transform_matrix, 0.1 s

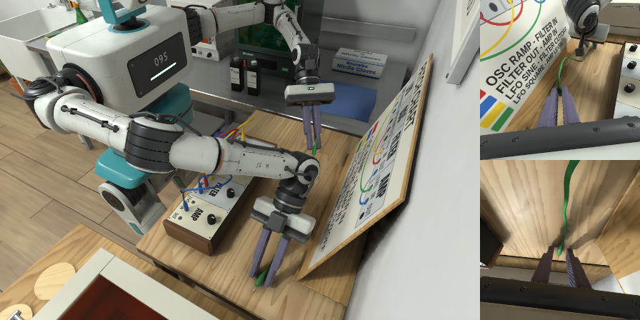R 552 -248 18, -4 -63 -77, 100 -7 1, 28. L 541 101 128, 40 -65 -64, -85 -53 0, 10. Base. Camera 675 -514 657, -37 62 -69, 87 48 -4
right matrix: 0.059 0.997 -0.041 0.552 0.769 -0.071 -0.635 -0.248 -0.636 0.006 -0.772 0.018; gripper: 0.028
left matrix: 0.336 -0.851 0.404 0.541 -0.543 -0.526 -0.654 0.101 0.769 0.001 -0.639 0.128; gripper: 0.010
base: 0.000 0.000 0.000

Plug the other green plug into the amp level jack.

right gripper: 0.000
left matrix: 0.337 -0.851 0.404 0.541 -0.543 -0.526 -0.655 0.101 0.769 0.001 -0.639 0.128; gripper: 0.000
